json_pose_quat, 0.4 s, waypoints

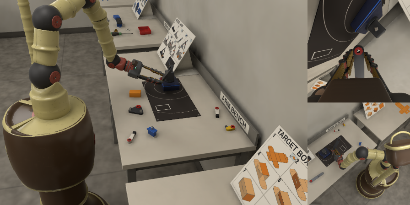R 594 269 118, 90 -24 -35, 42 68 60, 37. Base. Camera 249 -1201 901, 17 83 -53, 98 -21 0
{"arm": {"position": [0.594, 0.269, 0.118], "rotation": [0.555, 0.379, 0.730, 0.123], "gripper": 0.037}, "base": [0.000, 0.000, 0.000]}

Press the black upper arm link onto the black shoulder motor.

{"arm": {"position": [0.592, 0.343, 0.107], "rotation": [0.659, 0.232, 0.689, 0.191], "gripper": 0.000}}
